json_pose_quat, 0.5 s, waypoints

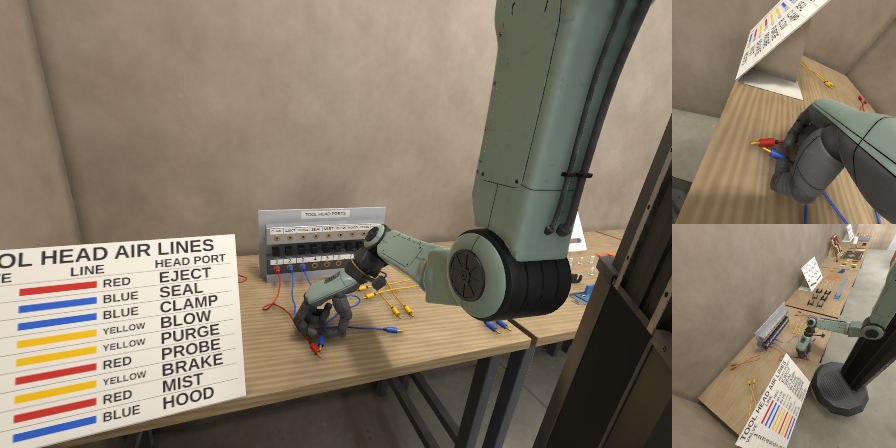R 368 -128 13, -6 15 -99, 93 38 0, 9, tips 22 36 128, 23 77 130, 8 52 89, -13 48 79. Base. Camera 103 386 491, 41 -85 -32, -89 -45 6
{"arm": {"position": [0.368, -0.128, 0.013], "rotation": [0.066, -0.555, -0.828, -0.047], "gripper": 0.009, "thumb": [0.022, 0.036, 0.128], "index": [0.023, 0.077, 0.130], "middle": [0.008, 0.052, 0.089], "ring": [-0.013, 0.048, 0.079]}, "base": [0.000, 0.000, 0.000]}

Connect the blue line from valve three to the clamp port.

{"arm": {"position": [0.368, -0.128, -0.004], "rotation": [0.066, -0.552, -0.830, -0.045], "index": [0.023, 0.077, 0.131], "middle": [0.007, 0.053, 0.089]}}
